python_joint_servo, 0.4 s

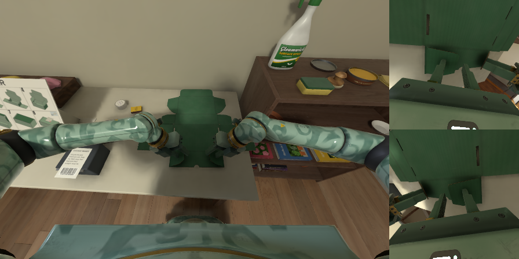R joints 67 45 -84 119 -127 68 52, 389 -75 825, 0 49 -87, -1 -87 -49, 39. L joints 69 42 -86 118 89 -68 -88, 387 55 825, -1 -49 -87, -1 -87 49, 40. Torso joints 289. Base. Head 0 54. Camera 159 1 1314, 58 0 -81, 0 -100 0
right.servo_j([1.169, 0.794, -1.469, 2.077, -2.223, 1.183, 0.912])
right.gripper.move(0.039)
left.servo_j([1.200, 0.731, -1.506, 2.058, 1.553, -1.180, -1.542])
left.gripper.move(0.040)
torso.move(0.289)
base.move(0.000, 0.000, 0.000)
head.move(0.002, 0.948)

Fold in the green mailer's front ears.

right.servo_j([1.125, 0.769, -1.475, 2.027, -2.232, 1.136, 0.898])
right.gripper.move(0.040)
left.servo_j([1.155, 0.708, -1.509, 2.005, 1.515, -1.135, -1.589])
head.move(0.004, 0.947)
